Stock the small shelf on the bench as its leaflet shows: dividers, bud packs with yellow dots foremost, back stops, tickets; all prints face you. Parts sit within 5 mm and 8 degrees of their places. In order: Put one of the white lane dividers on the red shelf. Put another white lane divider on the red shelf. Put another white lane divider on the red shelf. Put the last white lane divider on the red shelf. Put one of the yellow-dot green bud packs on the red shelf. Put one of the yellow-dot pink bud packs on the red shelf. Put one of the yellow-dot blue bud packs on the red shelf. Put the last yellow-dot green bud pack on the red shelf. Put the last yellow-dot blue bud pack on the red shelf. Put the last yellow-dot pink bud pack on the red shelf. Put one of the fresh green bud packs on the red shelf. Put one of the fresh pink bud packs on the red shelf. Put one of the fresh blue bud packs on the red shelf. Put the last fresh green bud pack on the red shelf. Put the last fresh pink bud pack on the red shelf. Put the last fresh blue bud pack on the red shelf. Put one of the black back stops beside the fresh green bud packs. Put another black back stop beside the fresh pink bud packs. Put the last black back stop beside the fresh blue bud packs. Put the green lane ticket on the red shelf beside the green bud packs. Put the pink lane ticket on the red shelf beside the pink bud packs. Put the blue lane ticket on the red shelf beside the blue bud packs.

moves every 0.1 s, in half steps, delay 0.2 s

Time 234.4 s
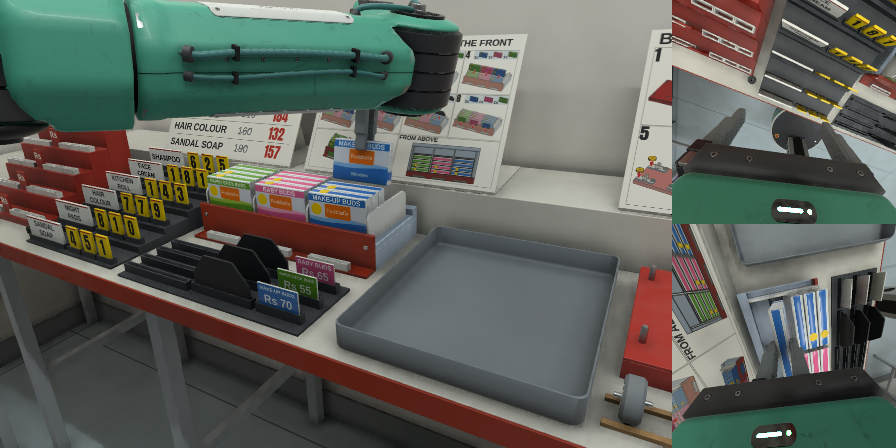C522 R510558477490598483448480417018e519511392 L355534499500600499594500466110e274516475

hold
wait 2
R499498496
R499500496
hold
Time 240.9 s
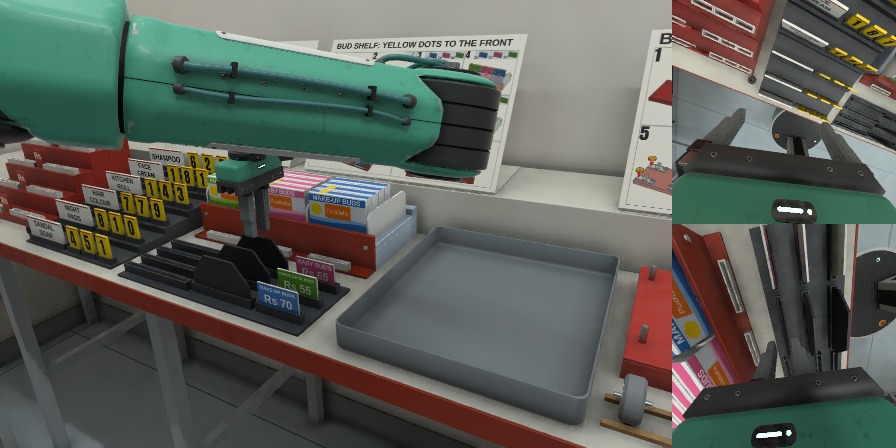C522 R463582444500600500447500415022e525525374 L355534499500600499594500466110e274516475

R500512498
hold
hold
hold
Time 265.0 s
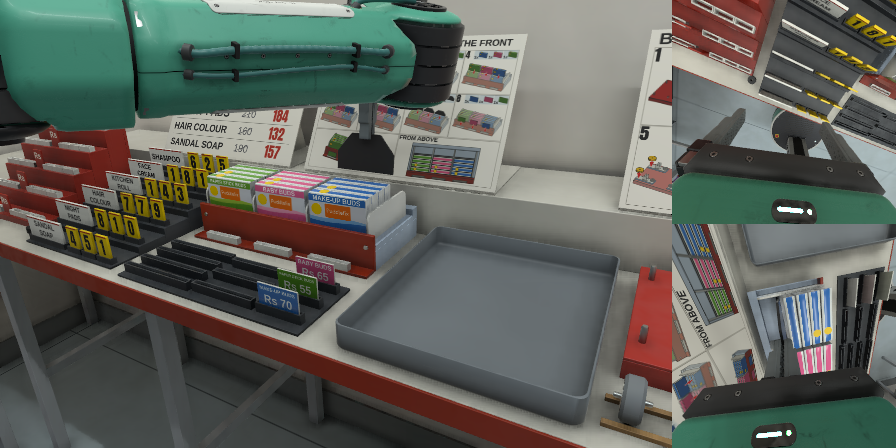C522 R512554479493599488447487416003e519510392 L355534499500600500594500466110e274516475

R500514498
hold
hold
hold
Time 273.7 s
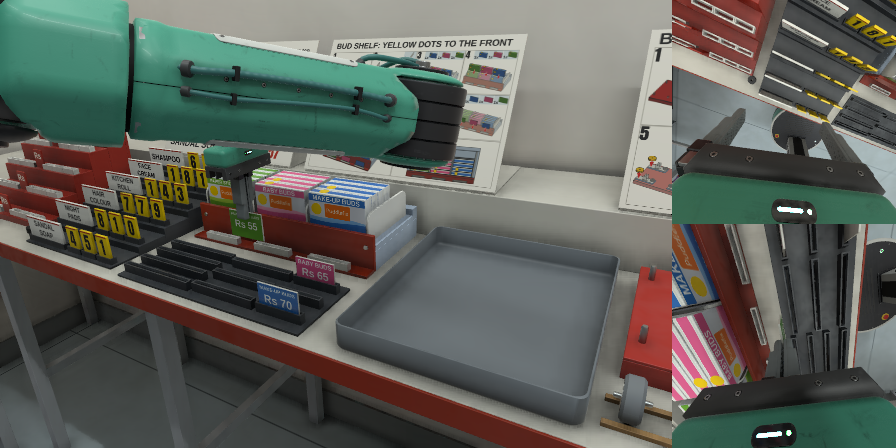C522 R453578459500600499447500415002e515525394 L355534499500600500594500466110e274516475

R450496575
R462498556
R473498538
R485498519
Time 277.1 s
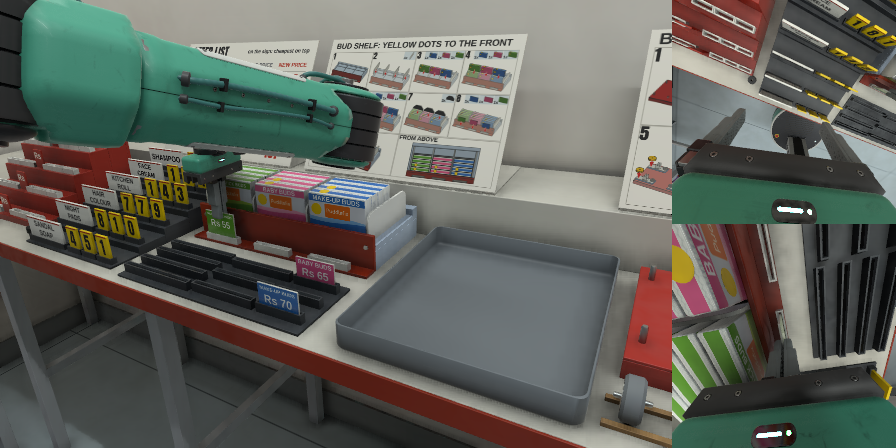C522 R438588481500600499447499415002e500531411 L355534499500600500594500466110e274516475

R498504498
hold
hold
R500498498500500500500
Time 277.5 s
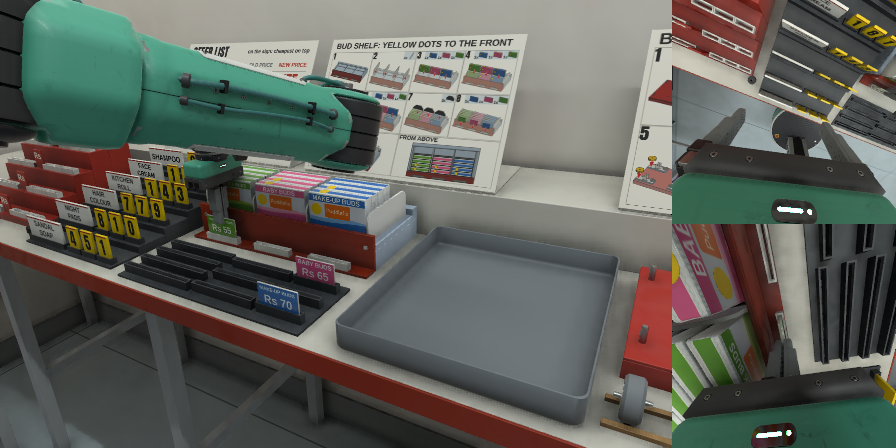C522 R439590481500600499447499415002e500532411 L355534499500600499594500466110e274516475

hold
hold
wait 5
R500498498500500500514
R500498498500500500508
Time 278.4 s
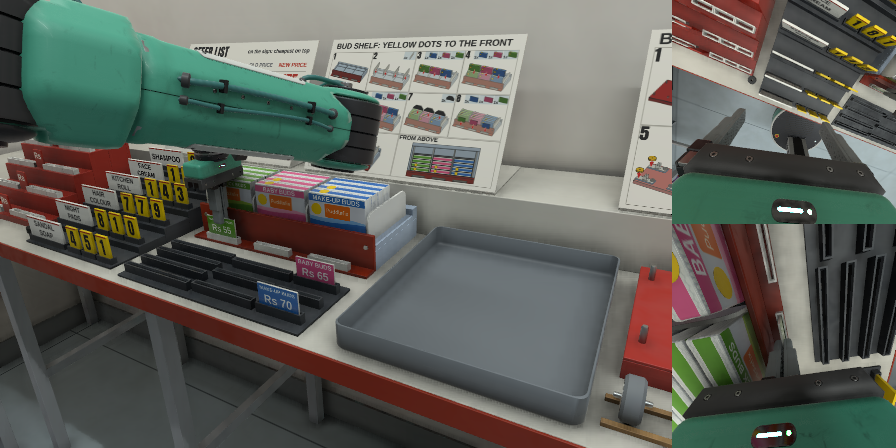C522 R438590481500600499447499415002e500532411 L355534499500600499594500466110e274516475

hold
hold
R502494498
R502482498502500502500
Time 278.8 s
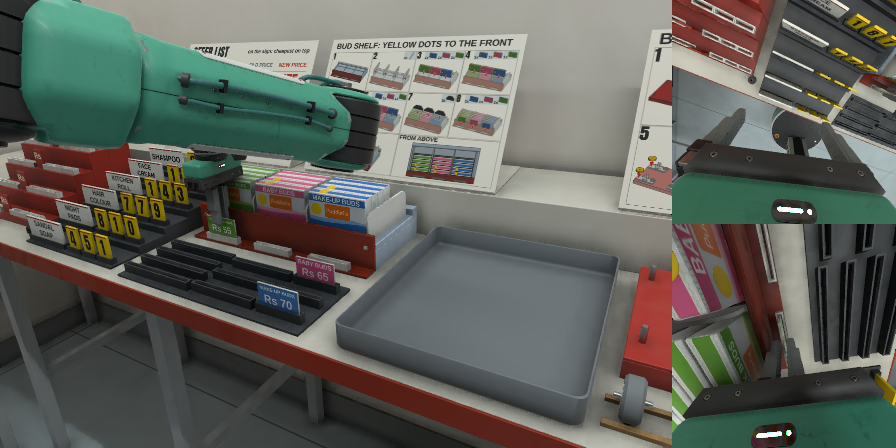C522 R438590481500600499447499415010e499532411 L355534499500600499594500466110e274516475

R503466493
R511454484
R526450468
R547466448
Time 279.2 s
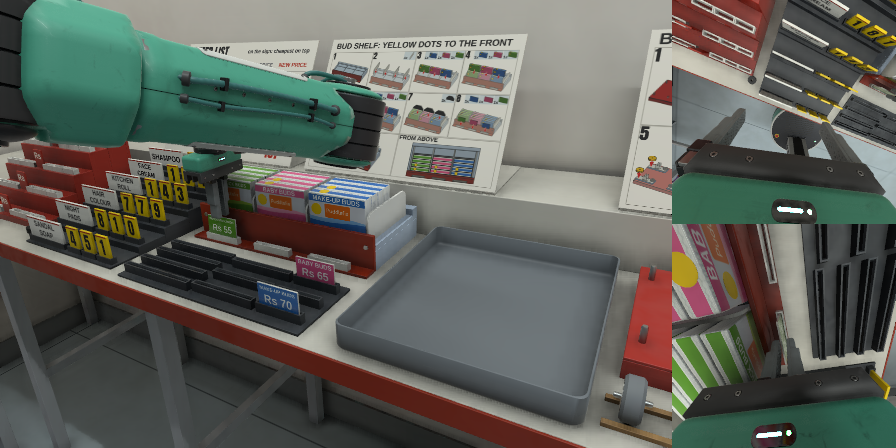C522 R439585480500600500447500415010e502529410 L355534499500600499594500466110e274516475

R563488428
R572500419
R575498416
R575498416
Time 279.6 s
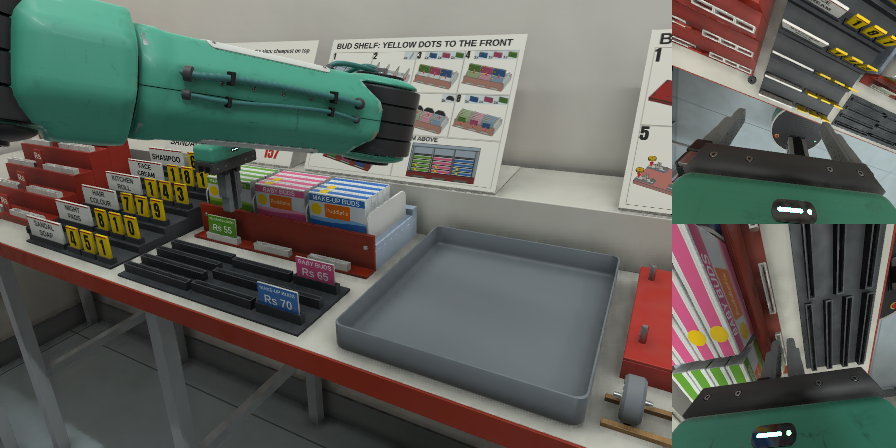C522 R451581467500600500447500415010e513527396 L355534499500600499594500466110e274516475

R574500418
R572500419
R574498418
R574498418500500498500
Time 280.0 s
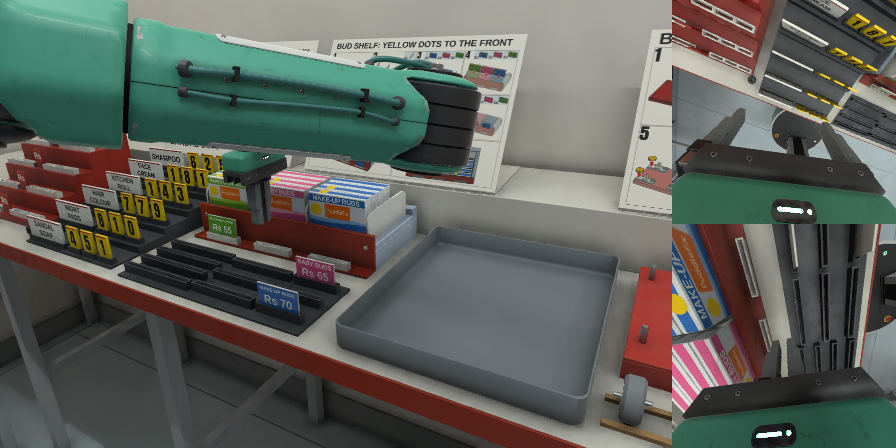C522 R467580450499600500447500415010e524524375 L355534499500600499594500466110e274516474

R570500421
R560498431
R548498444
R533498463
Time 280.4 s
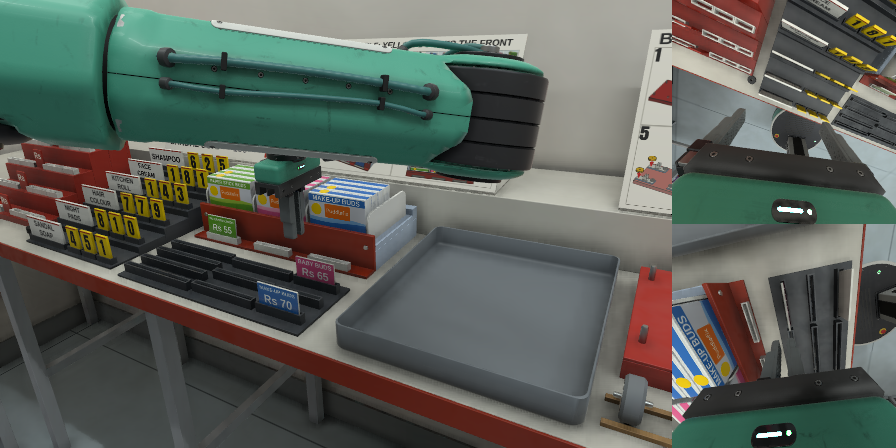C522 R482580433500600500447500415010e530519353 L355534498500600499594500466110e274516475

R520502478
R508510488
R501520496
R498524498
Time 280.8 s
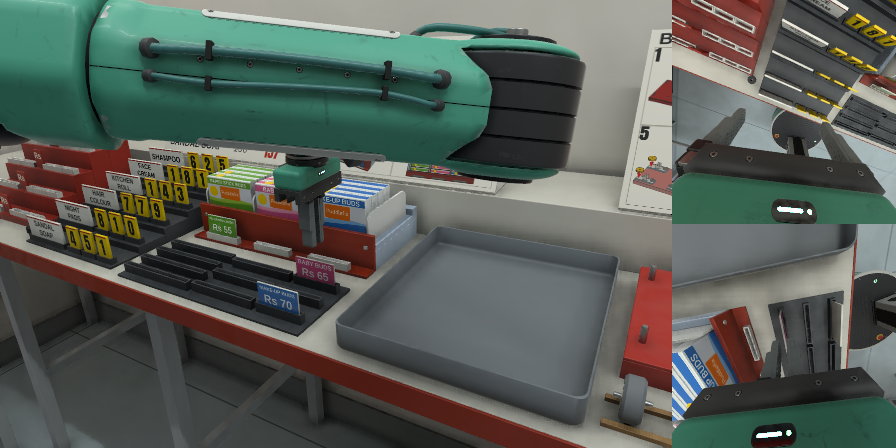C522 R487581428500600500447500415010e531517346 L355534499500600499594500466110e274516475

R498522498
hold
R500502498
hold
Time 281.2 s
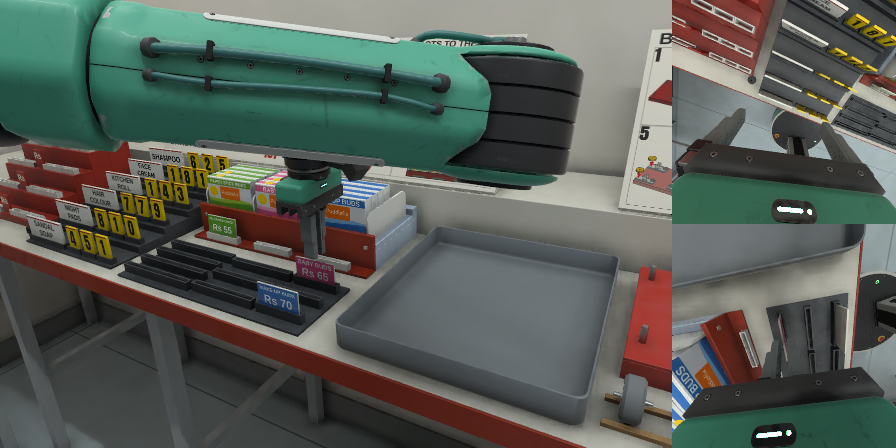C522 R487586428500600500447500415010e531518346 L356534499500600499594500466110e274516475

hold
hold
hold
R496498501
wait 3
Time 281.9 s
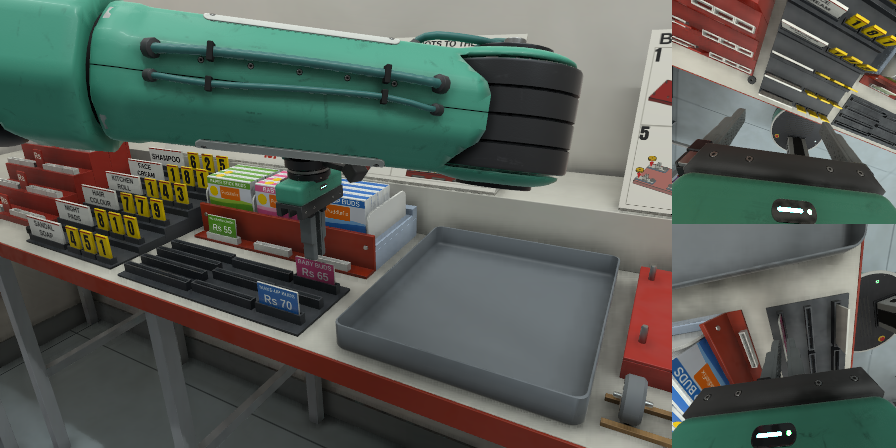C522 R487586428500600500447500415010e531518346 L355534499500600499594500466110e274516475

R498498498500500500511
hold
hold
hold
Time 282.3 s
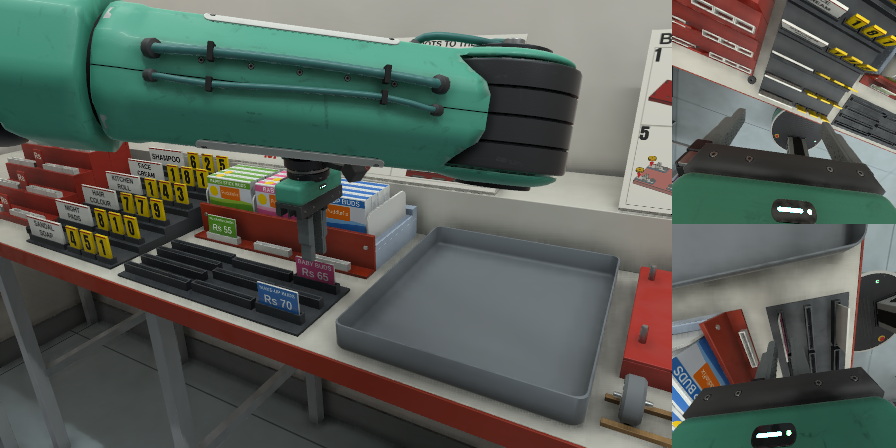C522 R487586428500600500447500415021e531518346 L355534499500600499594500466110e274516475

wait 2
R500502498
R500506498502500500500
R500512500
R500516500
R500516498
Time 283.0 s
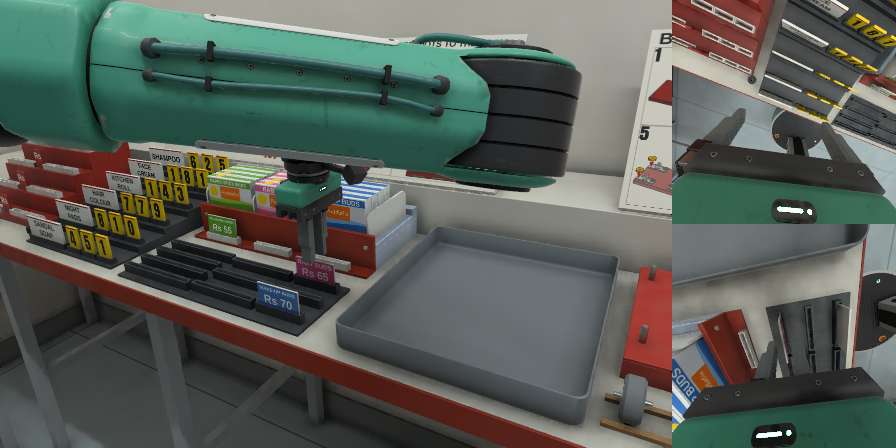C522 R487588428500600500447500415021e531519346 L355534499500600499594500466110e274516475

R500514498
hold
hold
R498498498
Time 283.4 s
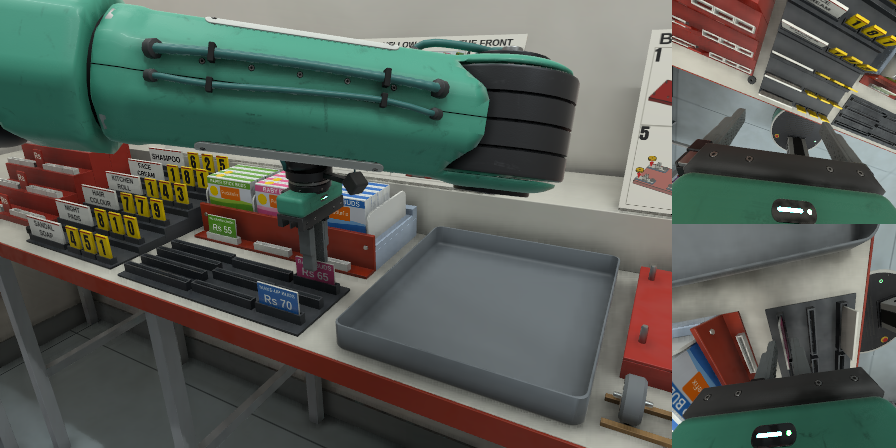C522 R487591428500600500447500415021e531520346 L356534499500600499594500466110e274516475

hold
R498498498500500500480
hold
hold
hold
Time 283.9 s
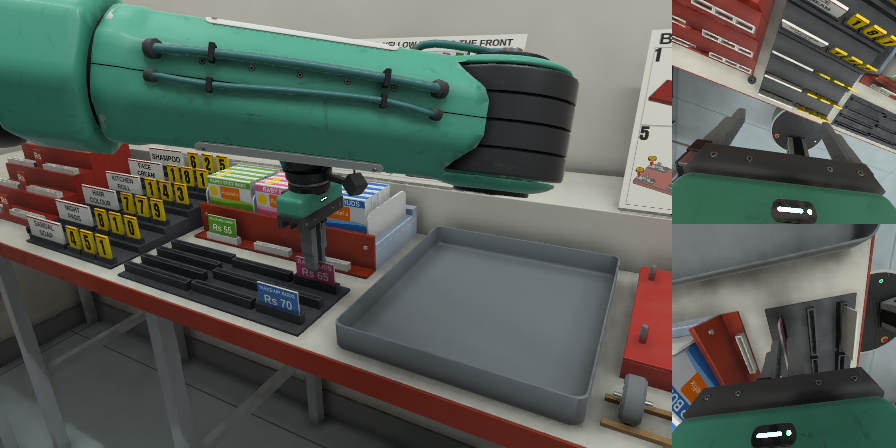C522 R487591428500600500447500415002e531520347 L355534499500600499594500466110e274516475

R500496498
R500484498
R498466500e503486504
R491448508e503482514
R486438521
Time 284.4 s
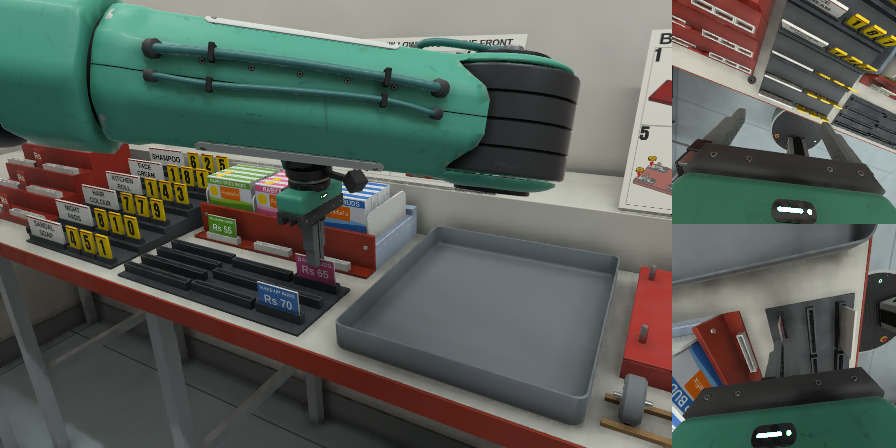C522 R487588428500600500447500415002e531518346 L356534499500600499594500466110e274516475

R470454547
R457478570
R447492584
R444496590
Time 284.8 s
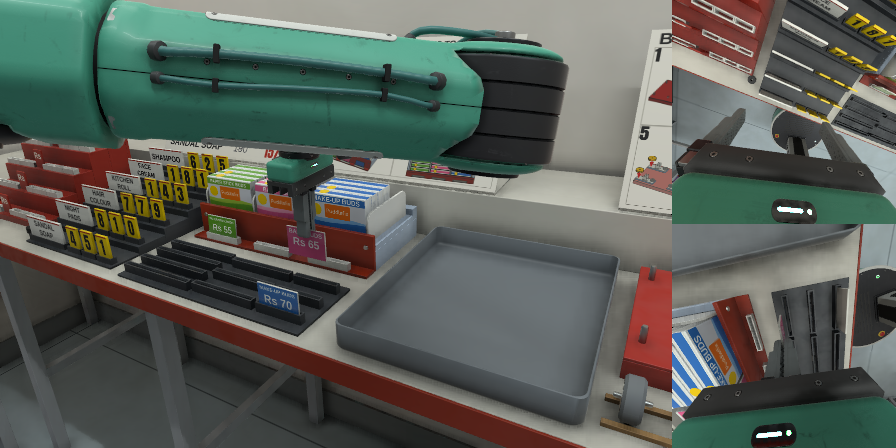C522 R482579438500600500447500415003e530519358 L355533498500600500594500466110e274516475

R444498588
R449498581
R458496565
R470498547
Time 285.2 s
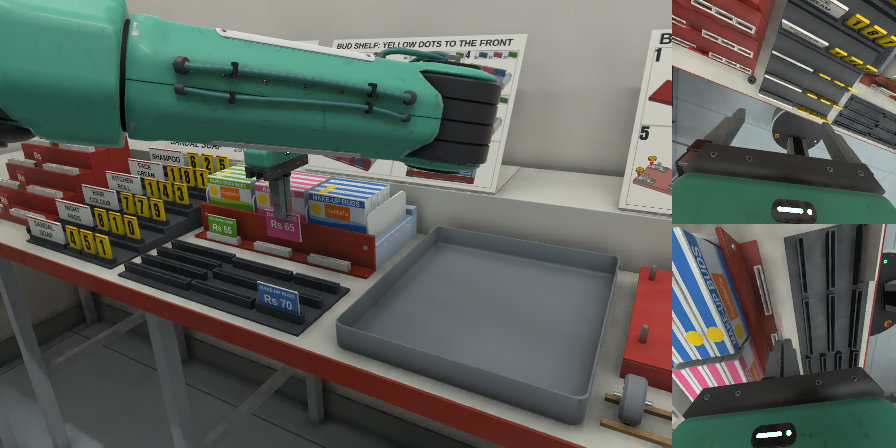C522 R470579457500600500447500415002e523523379 L355534499500600499594500466110e274516475

R483498526
R490500512
R496508503
R500518500
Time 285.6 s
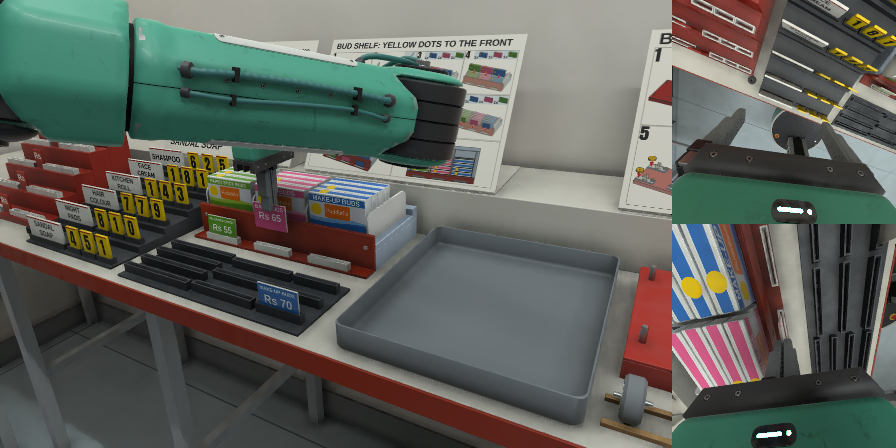C522 R466578464500600500447500415002e519524387 L355534499500600499594500466110e274516475

R500524498
R500524498
R500514498
hold
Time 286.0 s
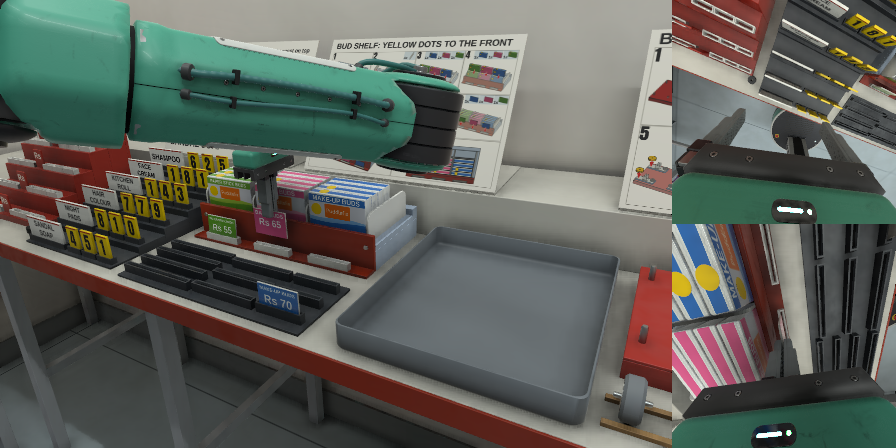C522 R466583464500600500447500415002e519526387 L355534499500600499594500466110e274516474

hold
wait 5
R498506498500500502500
R498512498
R498514498
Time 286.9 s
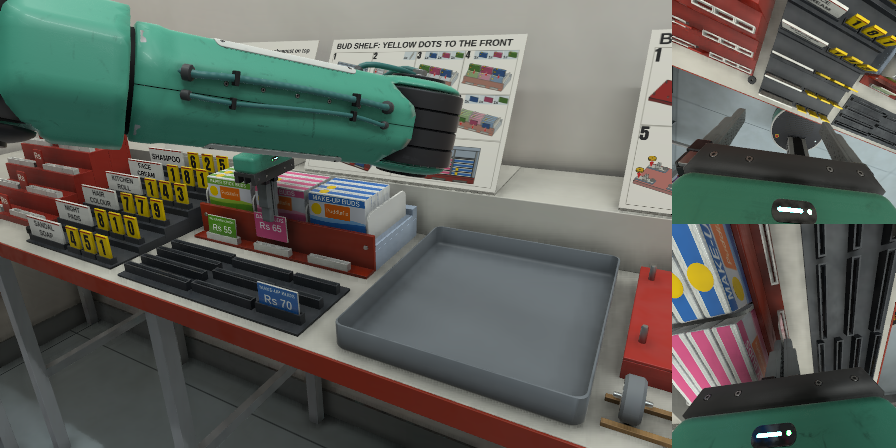C522 R466584464500600501447500415002e519527386 L355534499500600499594500466110e274516475

R498512498
R498514498
R500514498
R500514498
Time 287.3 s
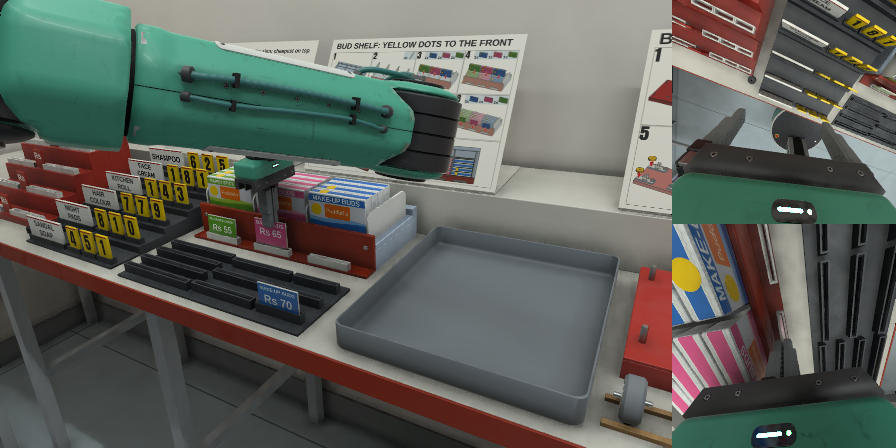C522 R465588464499600500447500415002e518528386 L355534499500600499594500466110e274516475

R500516498
hold
R500502498
hold
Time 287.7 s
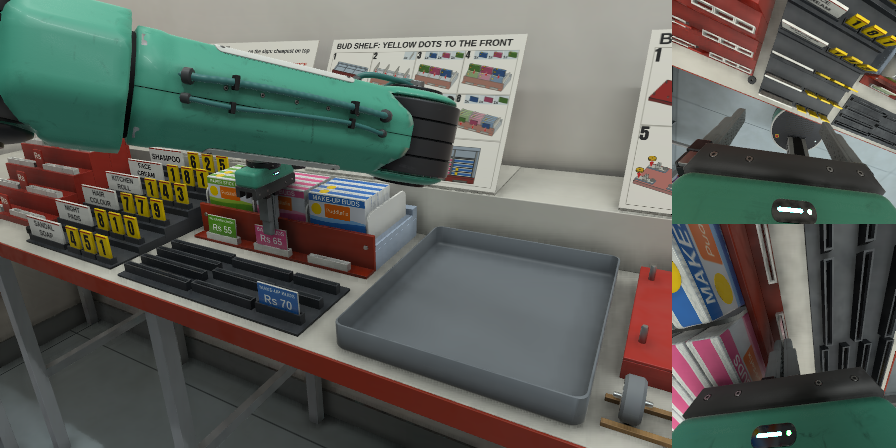C522 R465590464500600501447500415002e518529386 L355534499500600500594500466110e274516475

hold
R500502498498500500514
R500502498498500500508
hold
hold
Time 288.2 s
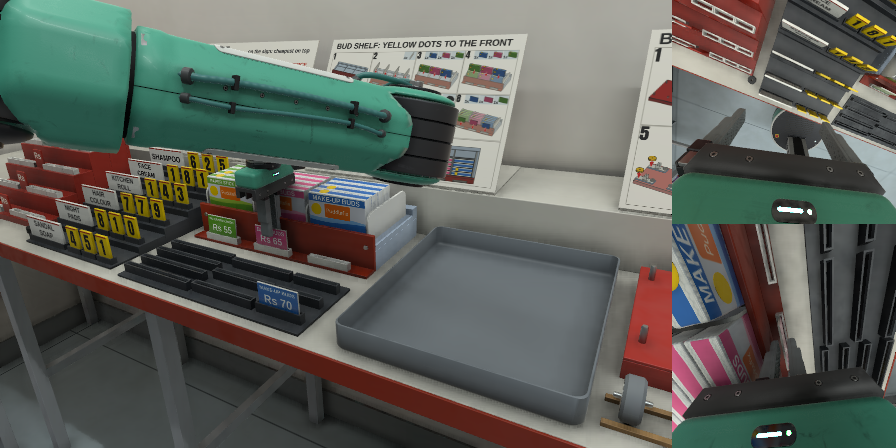C522 R465591464500600499447499415014e518530387 L355534499500600499594500466110e274516475

R500488498
R500476498
R502460489
R503448475
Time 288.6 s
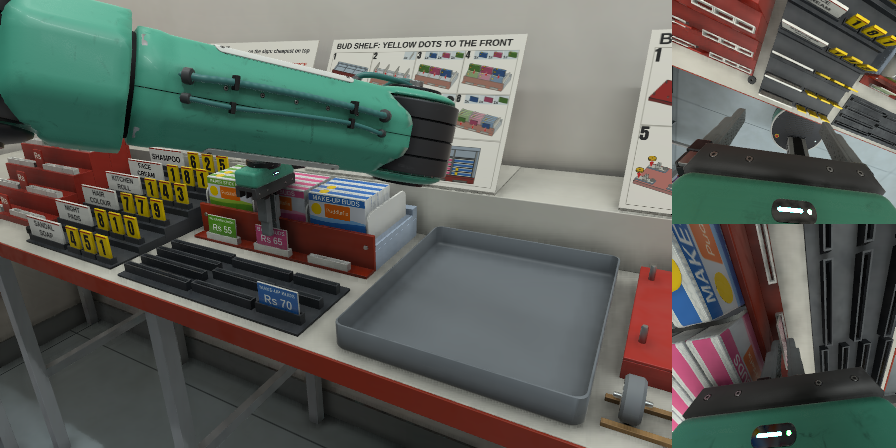C522 R465589464500600500447499415010e518529387 L355534499500600499594500466110e274516475

R507452452e524474467
R510474425e532478443
R512490406
R516498395500500500500
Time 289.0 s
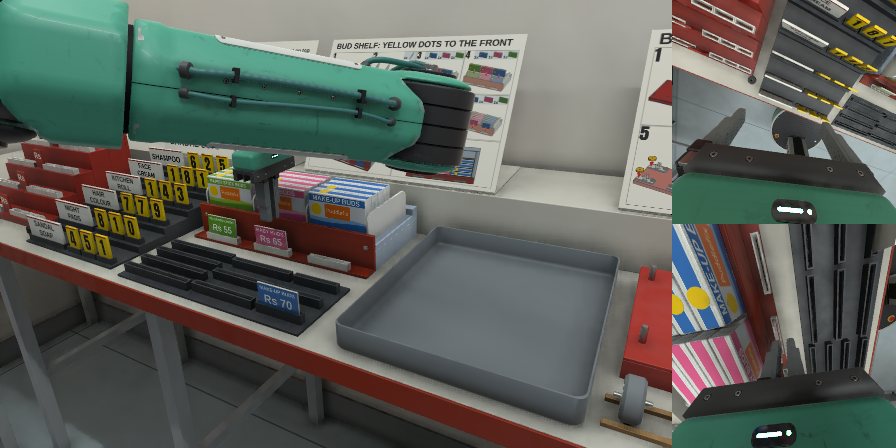C522 R467580455500600500447500415010e523524379 L355534499500600499594500466110e274516475

R518500393
R516502393
R514500393
R514500395
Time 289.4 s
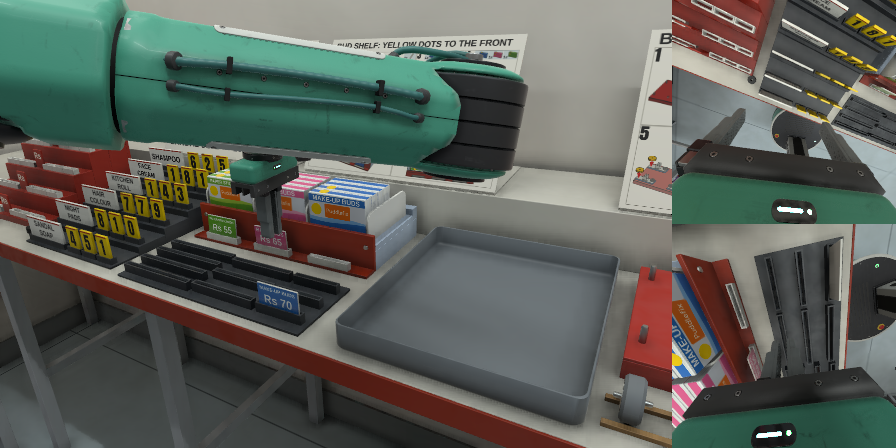C522 R471580433499600501447500415010e529521359 L355534499500600499594500466110e274516475

R512500406
R511500420500500498500
R507498442
R505498462
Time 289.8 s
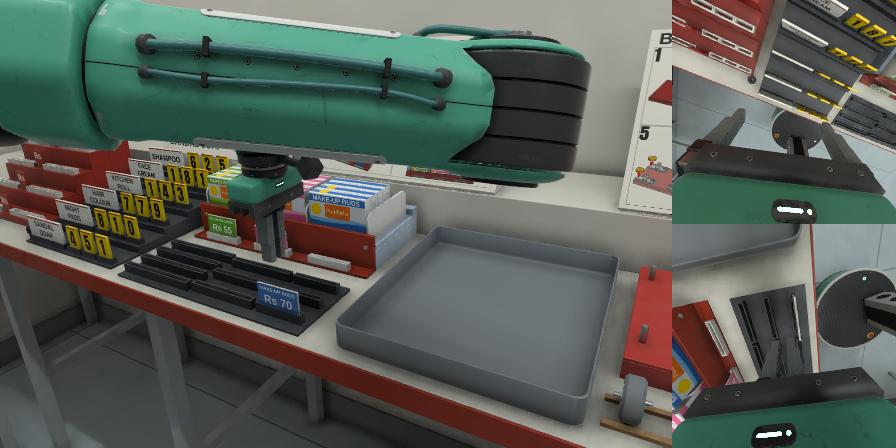C522 R473580413500600501447501415010e531516340 L355533498500600499594500466110e274516475

R502506479
R500516492
R499524496
R498524498
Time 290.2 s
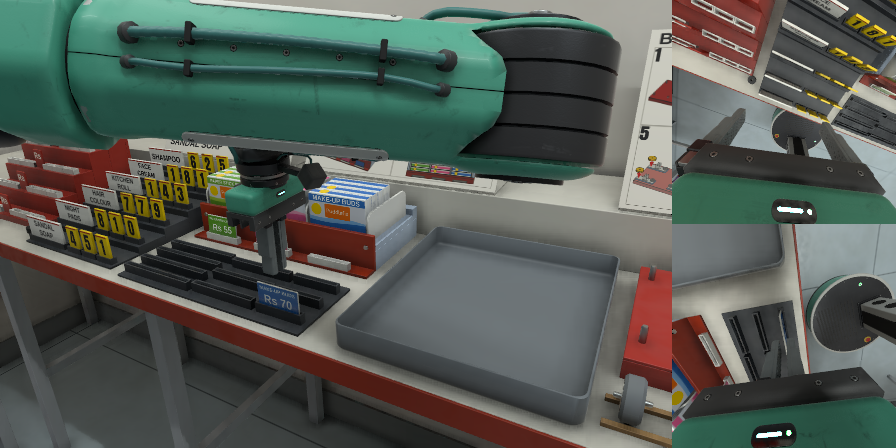C522 R474582408500600500447500415010e531514335 L355534499500600499594500466110e274516475

R498516498
R500506500
hold
hold
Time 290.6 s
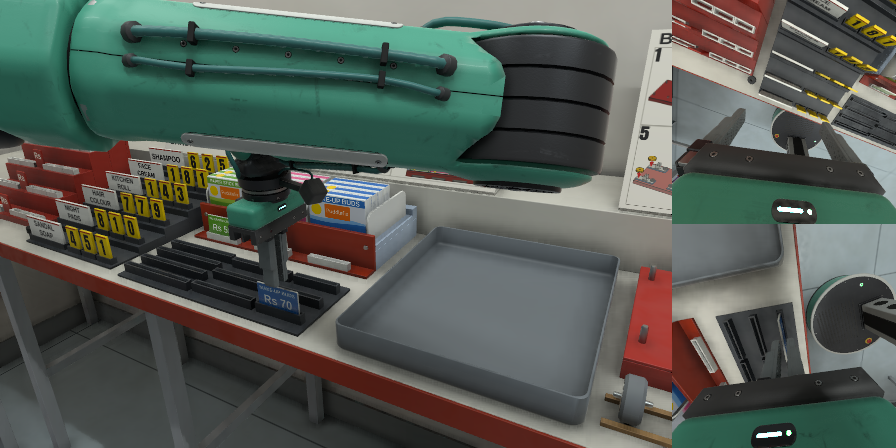C522 R474586408500600500447500415010e531515335 L356534499500600499594500466110e274516475

hold
R498500498500500500511
hold
hold
hold
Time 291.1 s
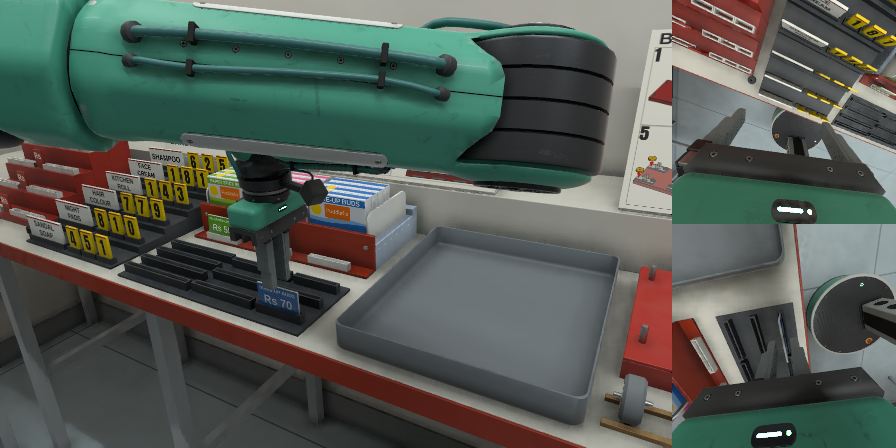C522 R474586408500600500447500415021e531515335 L355534499500600499594500466110e274516475

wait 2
R500500498
R500504500
R500512500
R498516498
R498516498
R500512498
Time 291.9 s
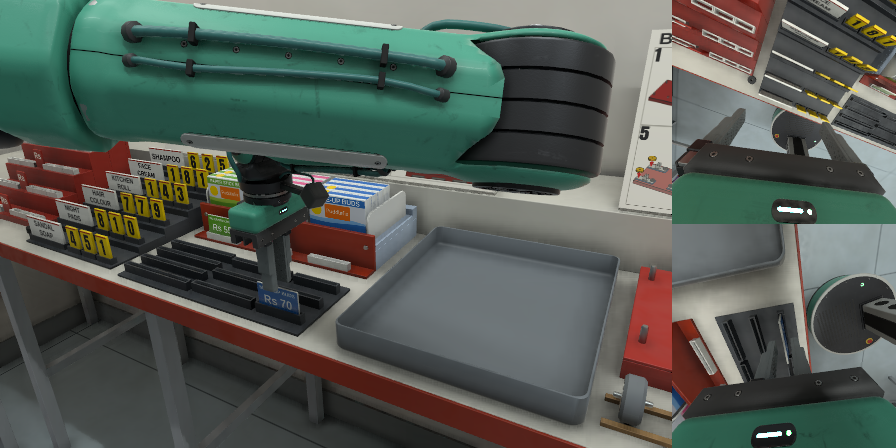C522 R474588408500600500447500415021e531516336 L355534499500600499594500466110e274516475

R500508498
hold
hold
hold
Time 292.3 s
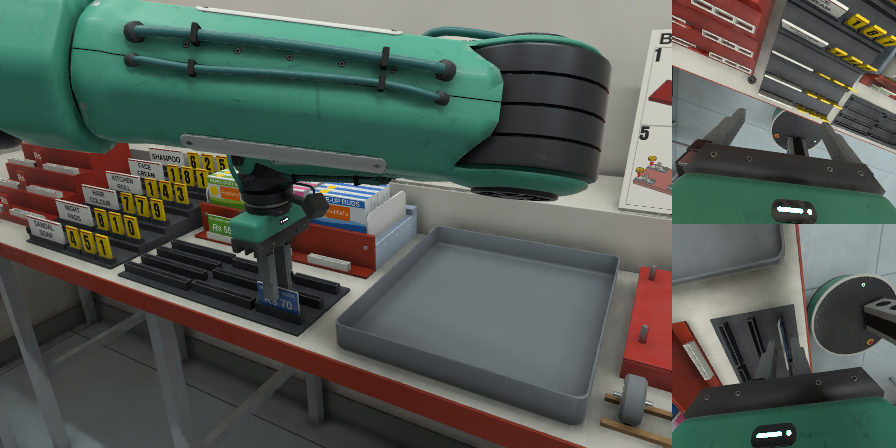C522 R474591408500600500447500415021e531517336 L355534499500600499594500466110e274516475

R498498498500500500480
hold
hold
hold
R500490498
